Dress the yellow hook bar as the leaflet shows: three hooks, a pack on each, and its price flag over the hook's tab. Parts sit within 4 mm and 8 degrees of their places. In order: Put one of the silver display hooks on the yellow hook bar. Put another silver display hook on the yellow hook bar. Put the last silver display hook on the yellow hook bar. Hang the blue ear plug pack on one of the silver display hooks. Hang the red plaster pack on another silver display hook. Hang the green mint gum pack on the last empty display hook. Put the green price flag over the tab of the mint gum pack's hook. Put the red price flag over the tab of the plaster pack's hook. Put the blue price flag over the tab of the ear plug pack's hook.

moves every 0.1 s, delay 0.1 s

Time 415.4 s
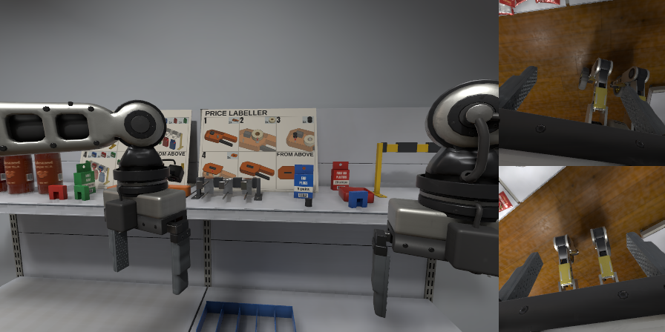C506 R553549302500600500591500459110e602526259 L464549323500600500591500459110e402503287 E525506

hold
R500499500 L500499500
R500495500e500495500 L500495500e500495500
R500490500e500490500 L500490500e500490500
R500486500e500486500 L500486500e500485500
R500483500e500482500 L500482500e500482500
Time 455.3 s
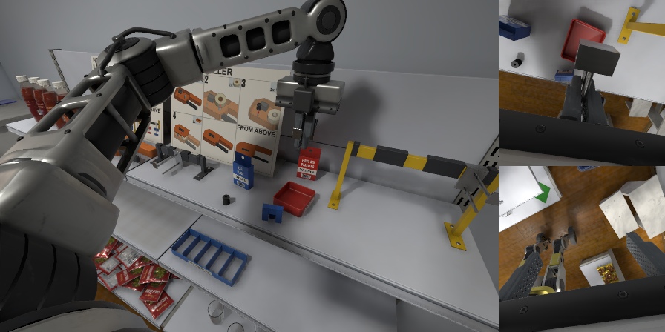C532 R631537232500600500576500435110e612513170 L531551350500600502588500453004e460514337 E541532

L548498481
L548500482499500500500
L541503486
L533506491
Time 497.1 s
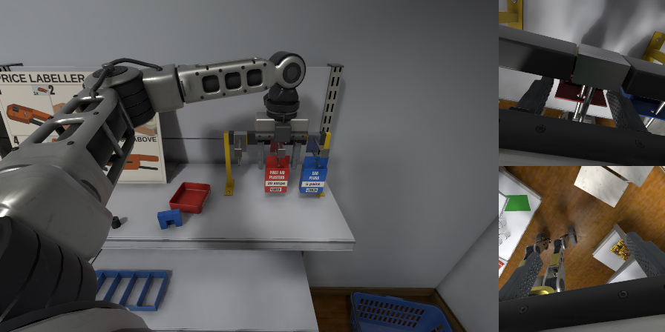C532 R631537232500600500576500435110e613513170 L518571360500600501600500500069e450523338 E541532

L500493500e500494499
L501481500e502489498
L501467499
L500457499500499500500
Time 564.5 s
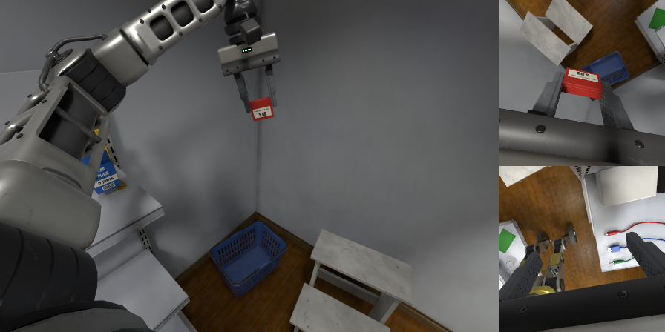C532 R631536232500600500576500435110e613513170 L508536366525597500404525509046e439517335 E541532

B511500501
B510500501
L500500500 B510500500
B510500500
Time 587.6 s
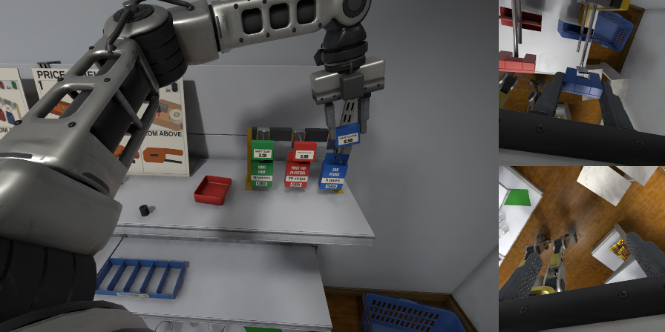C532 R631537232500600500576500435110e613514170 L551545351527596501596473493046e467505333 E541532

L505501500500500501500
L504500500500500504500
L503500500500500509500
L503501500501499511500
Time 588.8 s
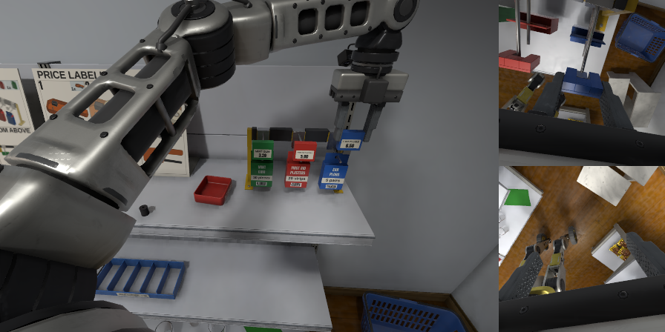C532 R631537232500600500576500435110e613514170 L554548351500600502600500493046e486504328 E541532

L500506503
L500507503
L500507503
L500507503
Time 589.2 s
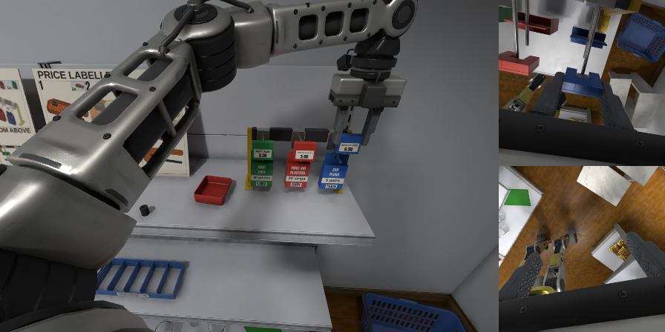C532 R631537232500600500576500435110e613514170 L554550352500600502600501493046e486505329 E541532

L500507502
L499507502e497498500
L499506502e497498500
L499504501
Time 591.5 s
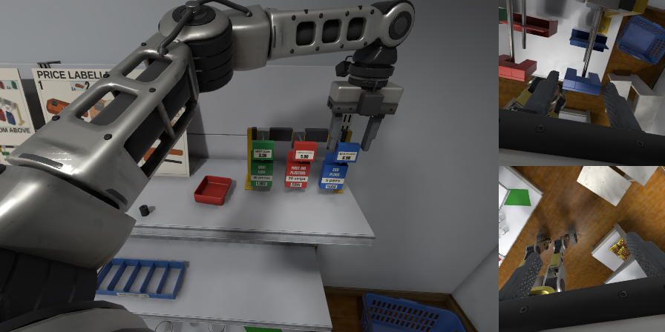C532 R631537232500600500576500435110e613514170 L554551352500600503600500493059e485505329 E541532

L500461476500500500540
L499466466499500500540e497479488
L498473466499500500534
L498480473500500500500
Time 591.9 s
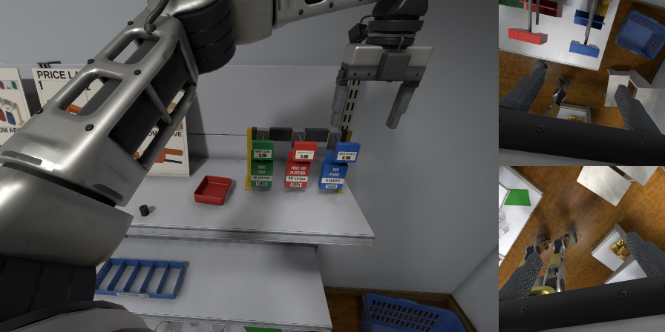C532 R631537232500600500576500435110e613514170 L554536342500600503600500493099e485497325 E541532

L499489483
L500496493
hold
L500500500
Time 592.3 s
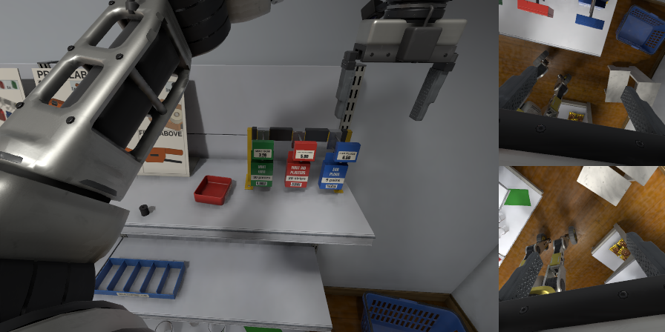C532 R631536232500600500576500435110e613513170 L553530334500600503600500493110e484493322 E541532

hold
hold
hold
hold
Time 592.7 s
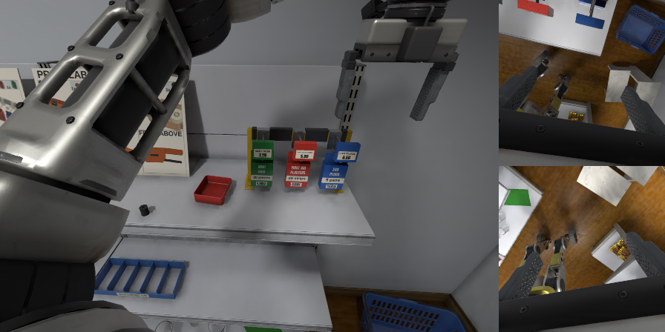C532 R631536232500600500576500435110e613513170 L553530334500600503600500493110e484493322 E541532

hold
hold
hold
hold
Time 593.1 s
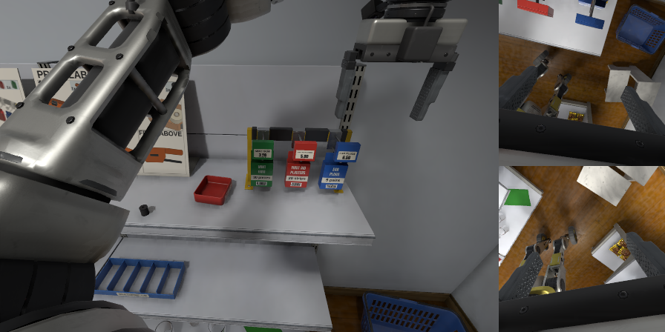C532 R631537232500600500576500435110e613513170 L553530334500600503600500493110e484493322 E541532

done
